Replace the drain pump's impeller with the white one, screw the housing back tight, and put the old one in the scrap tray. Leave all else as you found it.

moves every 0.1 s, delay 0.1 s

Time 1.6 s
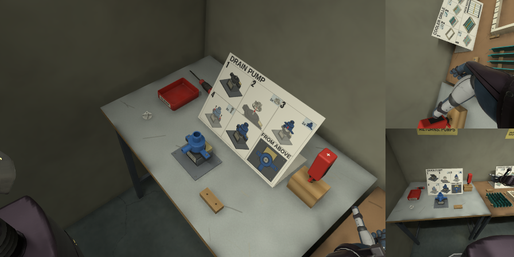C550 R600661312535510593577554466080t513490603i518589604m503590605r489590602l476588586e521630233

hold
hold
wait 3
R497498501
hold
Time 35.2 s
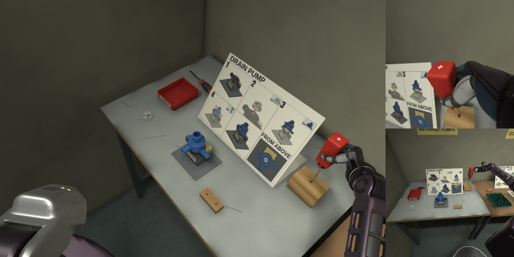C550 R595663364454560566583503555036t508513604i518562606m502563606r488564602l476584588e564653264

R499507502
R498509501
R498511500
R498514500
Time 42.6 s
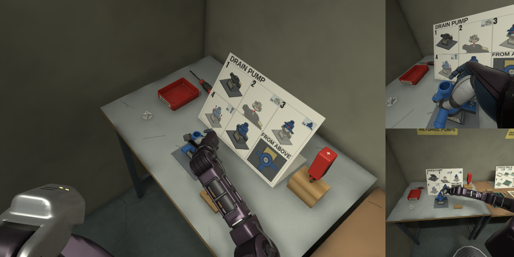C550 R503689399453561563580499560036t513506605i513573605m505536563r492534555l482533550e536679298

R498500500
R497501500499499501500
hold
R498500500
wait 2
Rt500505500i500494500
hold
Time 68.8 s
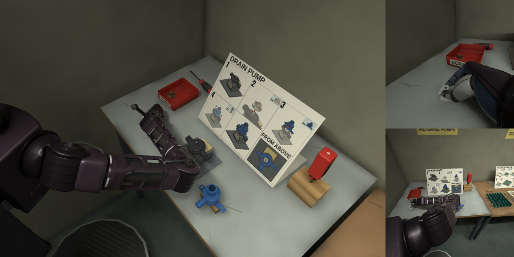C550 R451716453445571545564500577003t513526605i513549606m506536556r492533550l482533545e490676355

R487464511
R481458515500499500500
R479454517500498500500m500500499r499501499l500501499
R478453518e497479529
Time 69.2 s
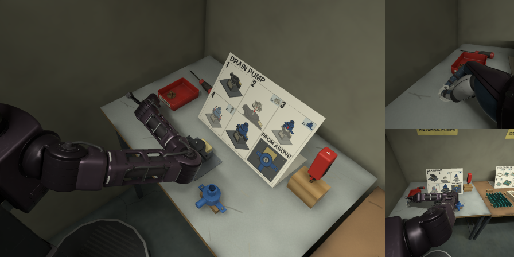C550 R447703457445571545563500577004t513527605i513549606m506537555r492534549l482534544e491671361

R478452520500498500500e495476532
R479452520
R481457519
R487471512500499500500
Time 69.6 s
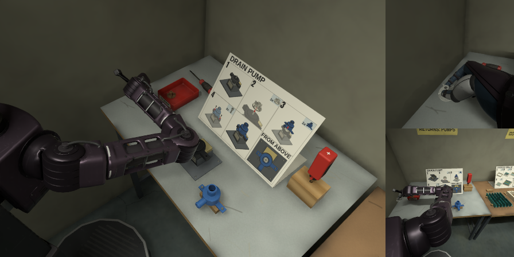C550 R439684464444571543562501579004t513527605i513549606m506537554r491535549l482535544e489662373

R494489504
hold
hold
hold
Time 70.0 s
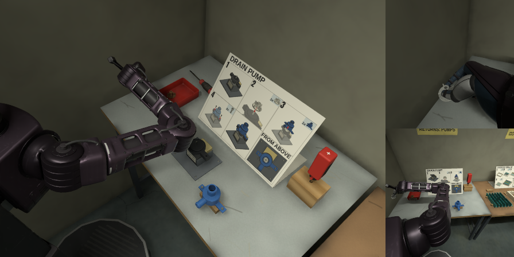C550 R436677468444571543561501579004t513527605i513549606m506537554r491535549l482535544e487659378

hold
hold
R498500500
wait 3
B499498500
B497492499
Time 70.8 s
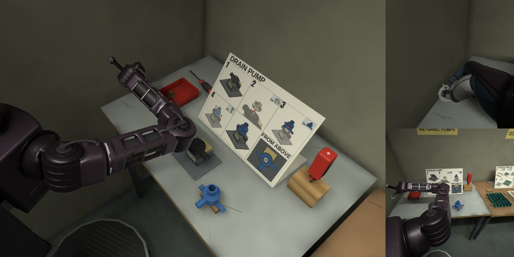C550 R436677468444571543561501579004t513527605i513549606m506537554r491535549l482535544e487659378

B493483497
B489474495
B486467493
B483459492
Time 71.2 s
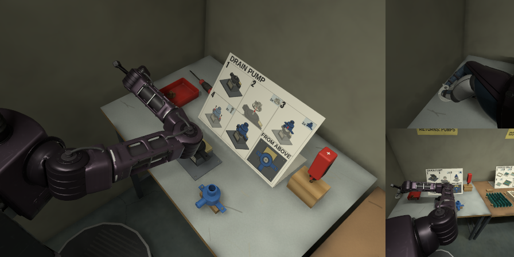C550 R443677461444571543562501579004t513527605i513549606m506537554r491535549l482535544e492659371

B481452491
B478447491
B476443490
B475440489
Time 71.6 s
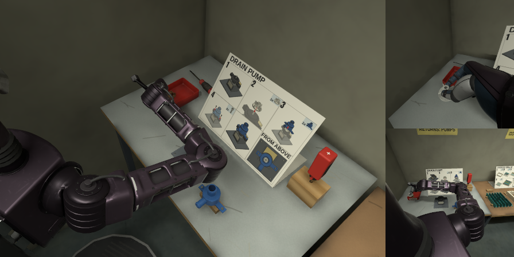C550 R461677442445571545564501577004t513527605i513549606m506537554r491535549l482535544e507659352

B475439488
B474437488
B474438488
B474439489
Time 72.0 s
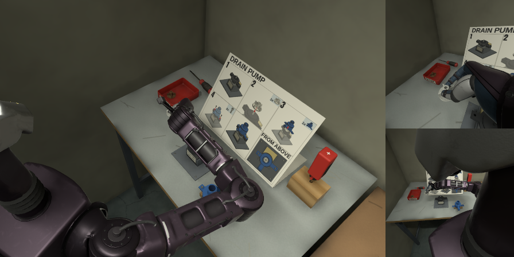C550 R484677417447571547566501575004t513527605i513549606m506537554r491535549l482535544e527659326

B476443490
B479448490
B481453491
B483459493
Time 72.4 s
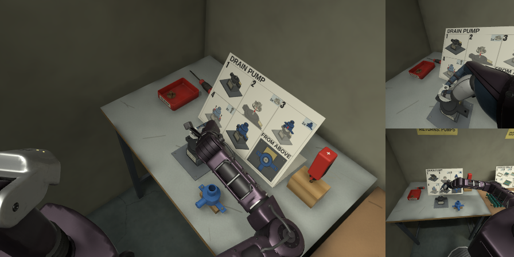C550 R504677393448571549569501573004t513527605i513549606m506537554r491535549l482535544e544659301

B486466494
B490475495
B493483496
B496492498
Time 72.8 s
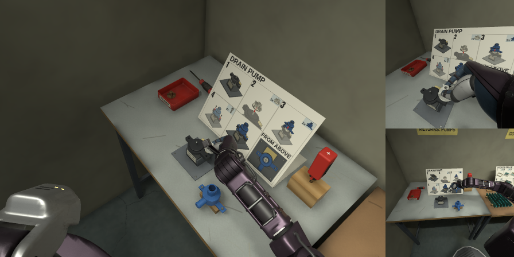C550 R514677380449570549570501571004t513527605i513549606m506537554r491535549l482535544e554659286

hold
hold
hold
hold
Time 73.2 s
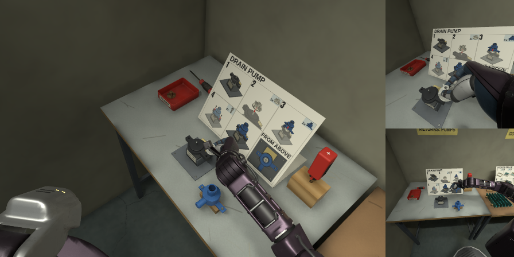C550 R515677380449571549570501571004t513527605i513549606m506537554r491535549l482535544e555659284

hold
hold
hold
R487507517500499499500t503510498
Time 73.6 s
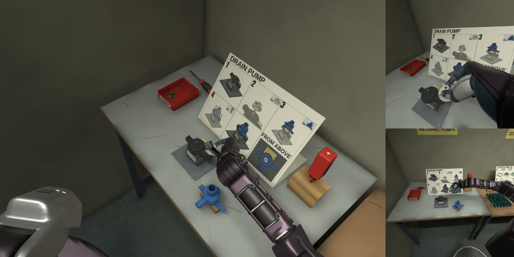C550 R515677379449571549570501571004t513527605i513549606m506537554r491535549l482535544e555659283

R476514533500498499500
R469518543500498499500
R471518542500498499500t500510497
R480519529e478506524
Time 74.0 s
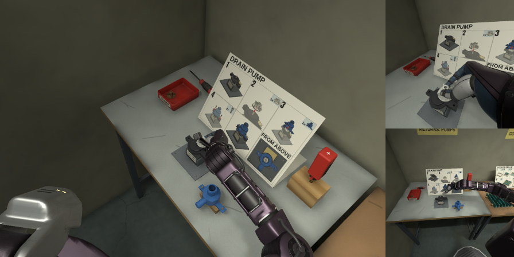C550 R507683392449571548568500573004t515527605i513549606m506537554r491535549l482535544e548662294

R489520515
R496514505
R498507501
R498502500
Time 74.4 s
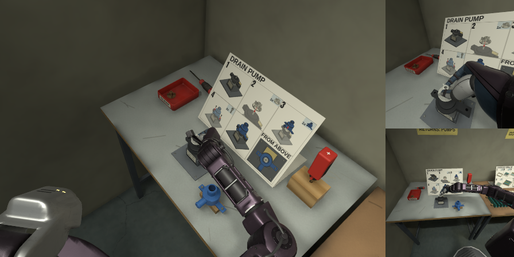C550 R503690398449571547568500573004t514527605i513549606m506537554r491535549l482535544e542665300

R498501500
hold
hold
R499499500
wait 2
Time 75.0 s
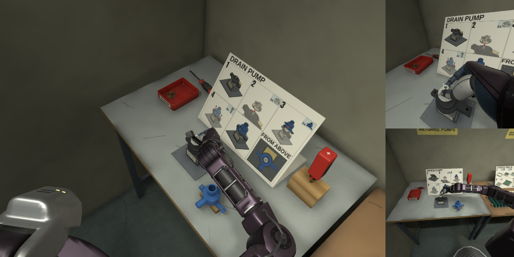C550 R503690399449571548568500573004t514527605i513549606m506537554r491535549l482535544e541665301

hold
hold
R499499499
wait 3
R498500500501500498500
R498501499502500496500t499510497
R498502499
R498503499
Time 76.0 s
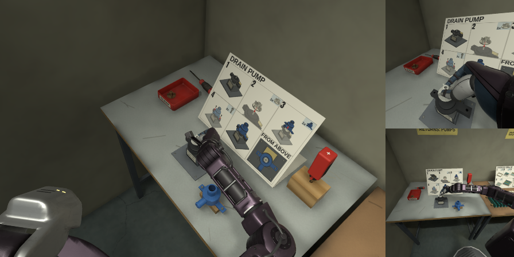C550 R503690398450572548568497573004t513527605i513549606m506537554r491535549l482535544e541666300

R498505500
R499507499
R499508499
R499509499
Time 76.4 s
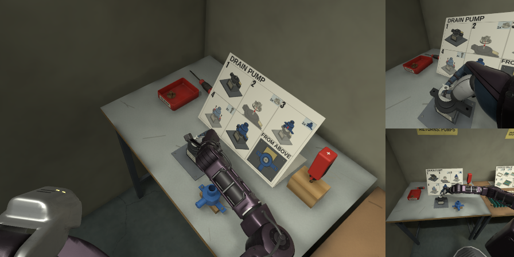C550 R503692398451572549568496573004t512527605i513549606m506537554r491535549l482535544e541667300

R499507500
R499506500
R498504500
R498503499
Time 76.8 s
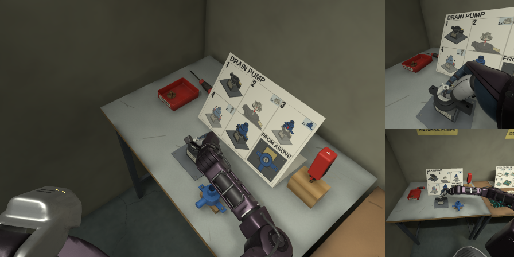C550 R503695398451572549568496573004t513527605i513549606m506537554r491535549l482535544e540669300

hold
hold
R499499499
hold
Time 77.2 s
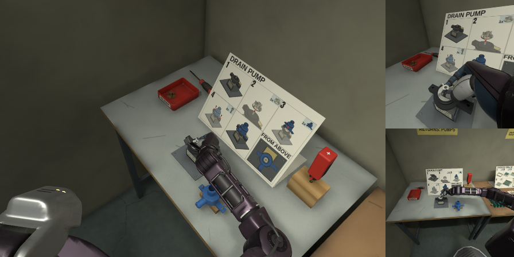C550 R503696399451572549568496573003t513527605i513549606m506537554r491535549l482535544e540669300

hold
Rt501505499i501494498
R499498499t500501500i500499500
Rt500498500i500502500
Rt500496500i500504500
R499498500t500490500i500511499m500500502r500500502l500500501
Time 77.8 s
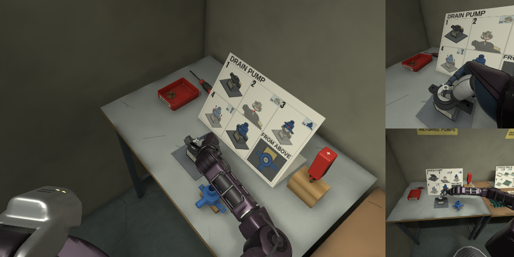C550 R503696398451572549568496573005t513526605i513551607m506537554r491535549l482535544e540669300

Rt500489500i500513499r500499504l501498502
Rt500494499i500509499m500499506r500500503l501498503
Ri500503499m500499506r500500503l501498503
hold
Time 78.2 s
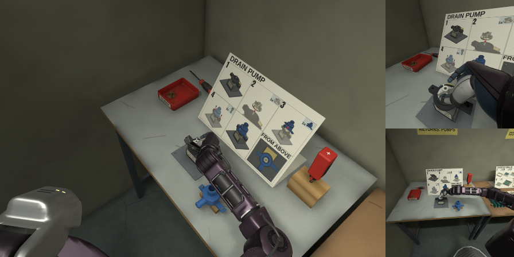C550 R503696398451572549568496573021t513516605i513563605m506537557r491534552l482533546e540669300

Rm499500503r500500502
Rl500500501
R500492497t500492500i500508500r500500501l500500501
R504479493r500500501l500500501
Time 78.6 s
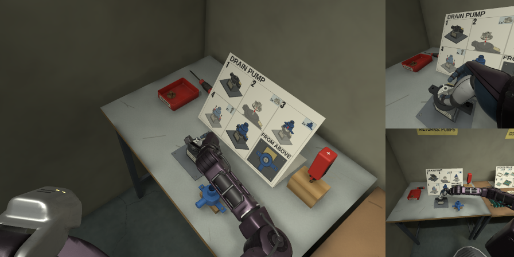C550 R503695398451572549568496573021t513516604i513563605m505536562r491535554l482532548e540669300

R509475484501500500500l500500501e517487488
R513483471502501502500r500499501e522493477
R515494460502503503500
R516502454502503504500l500501501
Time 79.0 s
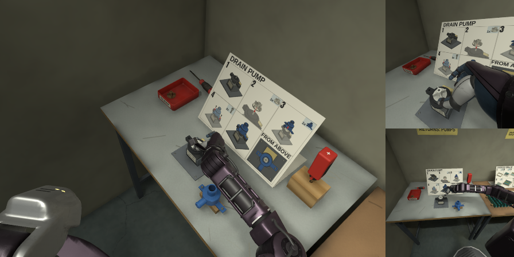C550 R507688390451571551569496572032t513509604i513571605m505536562r491534555l482532549e546666295

R516505451502503504500
R516507449501503504500
R516506450501503504500e518503449
R516505451502503504500e516498447
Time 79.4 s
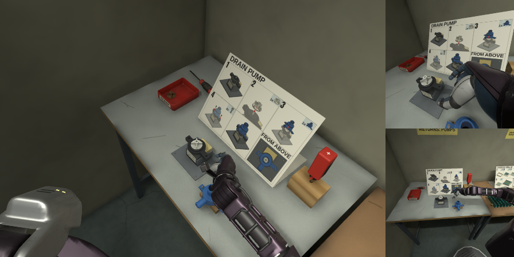C550 R514690370450567555572498569032t513508604i513571605m505536563r491534555l482533550e554670276

R516504451502503504500
R516504452502503504500
R512504463
R506502480501501501500
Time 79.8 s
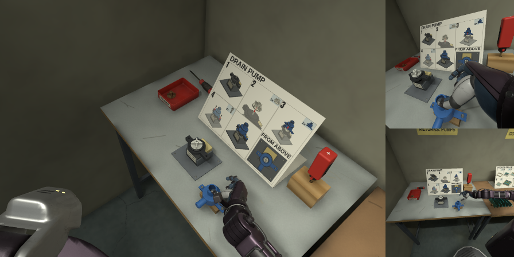C550 R521691351449562559576500565032t513508604i513571605m505536562r491534555l482533550e559668254

R501501494
hold
R500500500
hold
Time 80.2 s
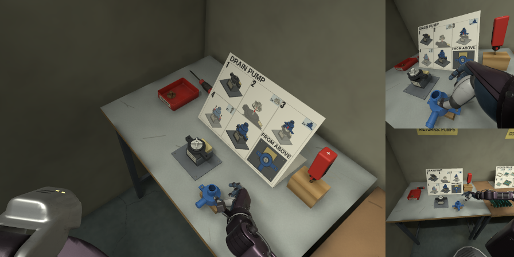C550 R521692348449562560576500565032t513508604i513571605m505536563r491534555l482533550e560667248

hold
hold
hold
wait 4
R489515510500501500500t500497500i500502500
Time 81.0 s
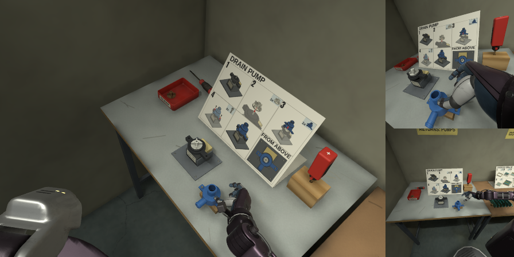C550 R522692348449562560576500565032t513508604i513571605m505536563r491534555l482533550e560667248

R481529518500502501500
R479531520500502501500
R484523516e488519518
R490513509
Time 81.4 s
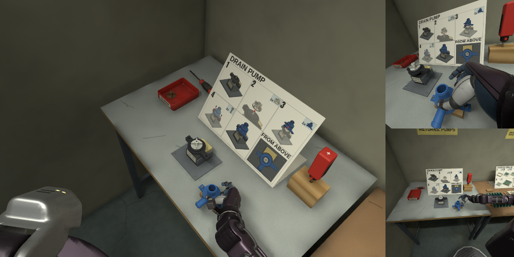C550 R516701354449561561577501564036t513506604i513573605m505536563r491534555l482533550e556676254

R495505504
hold
R498500500
hold
hold
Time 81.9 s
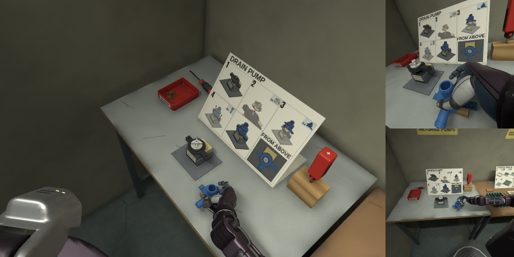C550 R514704356450561561577501563036t513505604i513573605m505536563r491534555l482533550e554679257

hold
Rt500507500i500494500
hold
Ri500494500
Rt500504500i500495500
Rt500503500i500496500
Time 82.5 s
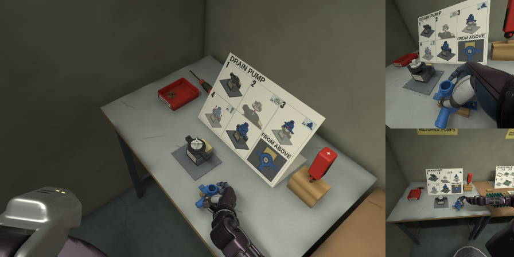C550 R514704356449561561577501563027t513512604i513567605m505536563r491534555l482533550e554679257

Rt500504500i500496500
Rt500504500i500496500
Ri500496500
Rt500504500
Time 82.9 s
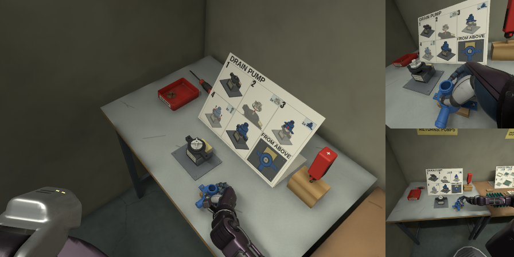C550 R514704356449561561577501563020t513516604i513562605m505536562r491534555l482533550e554679257

Ri500497500
Rt500504500i500497500
Rt500499500
Rt500502500i500498500
Rt500507499i500494499m500500498r500500498l501500499
Rt501512498i501490498m501500497l501500498
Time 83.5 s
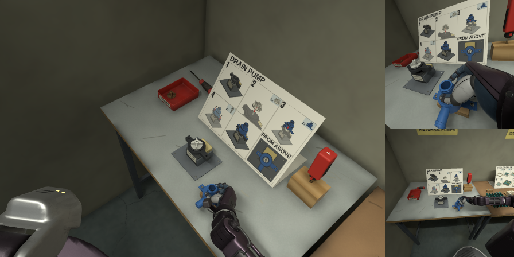C550 R514704356449561561577501563016t513518604i513559605m505536562r491534555l482533550e554679257

Rr500500497
Rt501512497i501488497m500500497l501500498
Rt501512497r500500498l501500498
R499497500m500500497r500500498l500500498
R499493500r500500498l500500498
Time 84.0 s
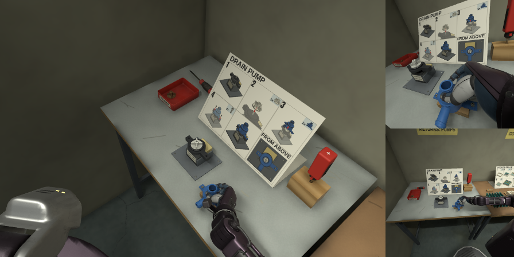C550 R514704356449561561577501563014t513521604i513558605m505536558r492533552l483533547e554679257

R499487500
R498483500m500500497r500500498l500500498
R499477500
R499475500
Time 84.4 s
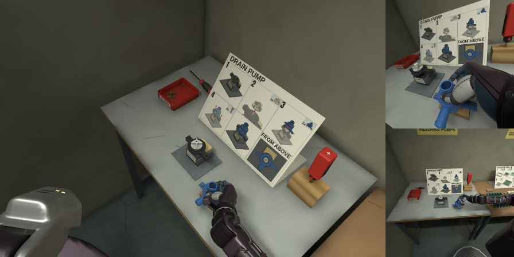C550 R514698356449561561577501563014t513521604i512558605m506536555r492533550l482533545e555677258

R499482500m500501499r500501499l500501499
R499492501
hold
hold
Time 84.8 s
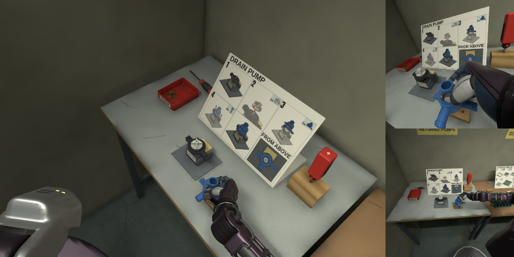C550 R514692356450561561577501563014t513521604i512558605m505537553r492534548l482534544e556674259

Rt500512497m500501499r500501499l500501499
hold
hold
hold
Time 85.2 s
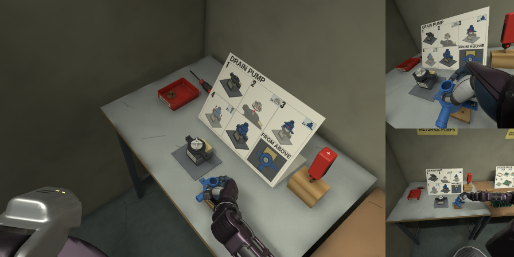C550 R514692356449561561577501563014t512521604i512558605m505538552r492535548l482535543e556674259

Ri502488497r500501499
R493495510
R484487527e493500535
R477481542e487498552
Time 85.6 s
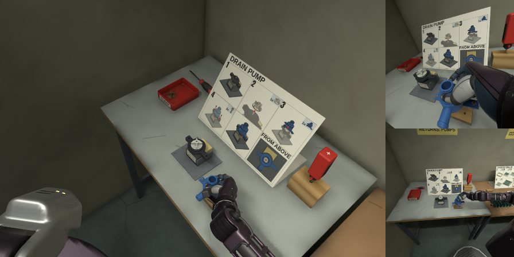C550 R513691358449561561577501564014t512521604i513558605m505538552r492536547l482535543e556674261

R474479548e483495557
R477479547e480493553
R480478546500501499500e479490549
R486478546e479486544
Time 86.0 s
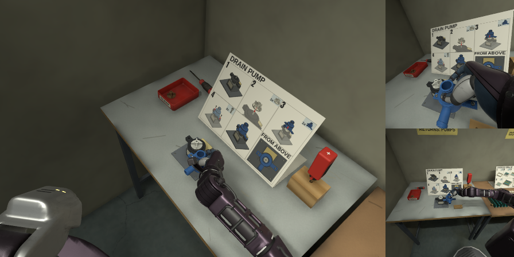C550 R504683378449561561577501564014t512521604i513558605m505538552r492536547l482535543e550673282

R493478549500502499500e479482541
R499486544e482486531
R501500530e487495518
R501509515
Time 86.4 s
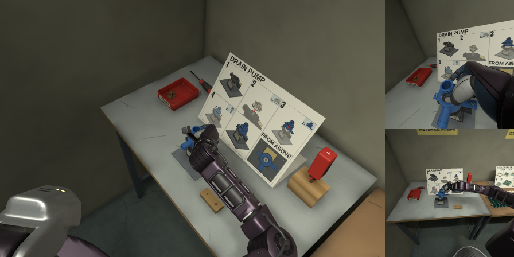C550 R502677396451562561578501562014t512521604i513558605m505538552r492536547l482535543e542667299

R500508506t502511498
R499504502
hold
hold
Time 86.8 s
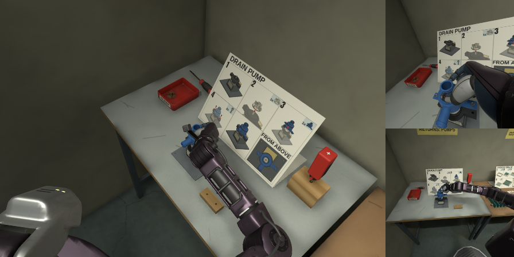C550 R502680399451562561578500562015t512520604i513558605m505538552r492536547l482535543e540668301

hold
hold
hold
hold
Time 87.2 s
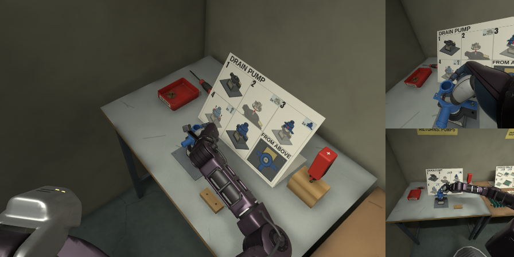C550 R502680399451562562578500562015t512520604i513558605m505538552r492536547l482535543e540668301

R499499499
hold
hold
hold
hold
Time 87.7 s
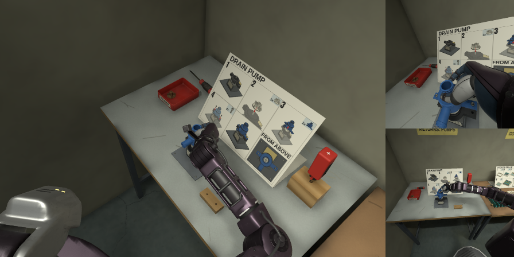C550 R502680399451562562578500562015t512520604i513558605m505538552r492536547l482535543e540668301

hold
R498503500499501500500
R498506500498502501500
R498511500
R498512500t502512497
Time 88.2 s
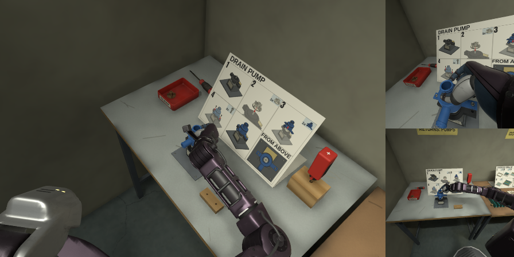C550 R502681399452562561579501561015t512520604i513558605m505538552r492536547l482535543e539668301

R498510500
hold
R499501499
R499500499
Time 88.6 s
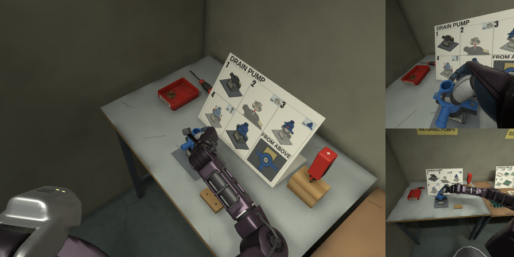C550 R502685399452562561580502561014t513521604i513558605m505538552r492536547l482535543e538670300

hold
hold
hold
R498500500
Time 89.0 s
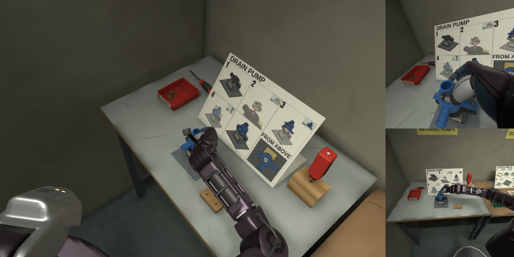C550 R502685399452562561580502561014t513521604i513558605m505538552r492536547l482535543e538671300

R499501500500500499500
hold
hold
hold
